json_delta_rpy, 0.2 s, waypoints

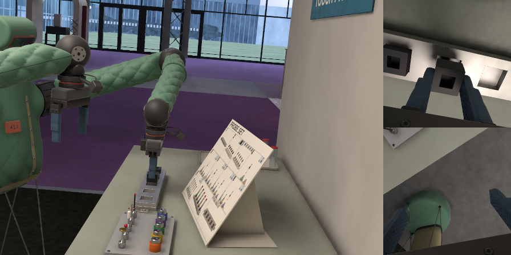R 599 -374 1094, 0 0 -100, 0 -100 0, 110. L 667 25 902, 0 0 -100, 31 -95 0, 35. Base. Camera 1300 -1466 1375, -32 93 -19, 94 34 8

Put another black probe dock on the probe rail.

{"right": {"position": {"x": 0.1, "y": 0.0, "z": 0.0}, "rotation": {"roll": -0.1, "pitch": 0.0, "yaw": 0.0}}, "left": {"position": {"x": -0.7, "y": 0.6, "z": -5.8}, "rotation": {"roll": 0.2, "pitch": -0.3, "yaw": -0.3}, "grip": 0.23}}
